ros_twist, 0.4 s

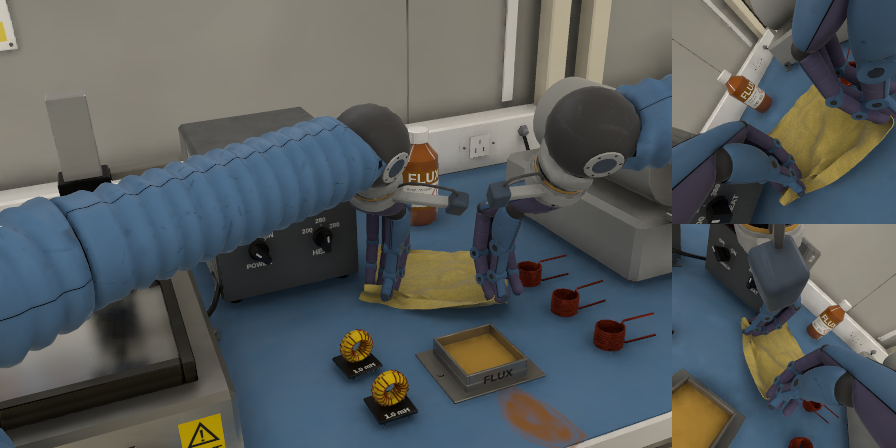R 734 -112 38, -6 9 -99, 100 -1 -6, 0, tips 15 40 143, 23 47 143, 6 44 143, -10 42 138. L 831 -11 21, 0 7 -100, -84 55 4, 0, tips 14 -27 145, 21 -41 140, 5 -39 140, -10 -42 137. Camera 144 291 463, 86 -29 -43, -35 -94 -5

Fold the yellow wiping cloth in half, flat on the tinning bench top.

right_twist: {linear: {x: 0.074, y: -0.045, z: 0.065}, angular: {x: 0.12, y: 0.03, z: -0.25}}
right_gripper: {position: 0.000}
right_thumb: {thumb_x: 0.000, thumb_y: 0.000, thumb_z: 0.000}
right_index: {index_x: 0.000, index_y: 0.000, index_z: 0.000}
right_middle: {middle_x: 0.000, middle_y: 0.000, middle_z: 0.000}
right_ring: {ring_x: 0.000, ring_y: 0.000, ring_z: 0.000}
left_twist: {linear: {x: 0.039, y: -0.030, z: 0.037}, angular: {x: -0.06, y: -0.19, z: -0.02}}
left_gripper: {position: 0.000}
left_thumb: {thumb_x: 0.001, thumb_y: -0.009, thumb_z: -0.002}
left_index: {index_x: -0.001, index_y: 0.004, index_z: -0.001}
left_middle: {middle_x: 0.000, middle_y: 0.000, middle_z: 0.000}
left_ring: {ring_x: 0.000, ring_y: 0.000, ring_z: 0.000}
